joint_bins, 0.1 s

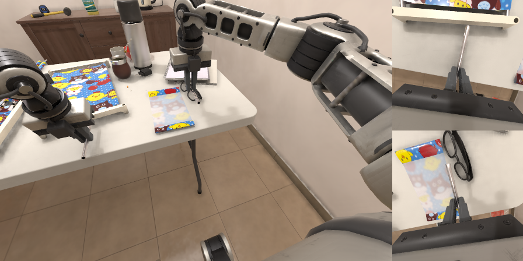R joints 92 27 -83 68 -94 95 -137, 565 -164 92, 7 0 -100, -2 -100 0, 8. L joints 97 43 -98 105 -99 79 -117, 483 166 47, 24 0 -97, -1 -100 0, 8. Torso joints 231. Camera 116 -26 365, 66 -23 -72, -33 -94 0

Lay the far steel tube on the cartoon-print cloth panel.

126 118 127 117 126 125 127 13 129 128 129 128 129 129 128 15 128
